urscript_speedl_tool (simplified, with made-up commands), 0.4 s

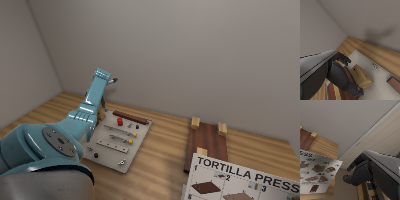R 417 203 7, 0 100 0, 76 0 66, 7, tips 15 31 124, 15 63 125, 7 44 74. L -311 488 675, 1 100 -1, 88 -1 -48, 86, tips 15 4 124, 24 -97 125, 6 -97 125. Base. Head 49 35. Camera 607, 0 57 82, 100 0 0

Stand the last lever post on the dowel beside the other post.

right: speedl(in_tool([0.000, 0.000, 0.000, 0.00, 0.00, 0.00]), a=5)
right: rq_move(236)
right: set_thumb([0.000, 0.000, 0.000])
right: set_index([0.000, 0.000, 0.000])
right: set_middle([0.000, 0.000, 0.000])
left: speedl(in_tool([-0.004, -0.011, 0.024, 0.00, 0.02, -0.10]), a=5)
left: rq_move(27)
left: set_thumb([0.000, 0.000, 0.000])
left: set_index([0.000, 0.000, 0.000])
left: set_middle([0.000, 0.000, 0.000])
set_base([0.000, 0.000, 0.000])
set_head([0.00, 0.00])
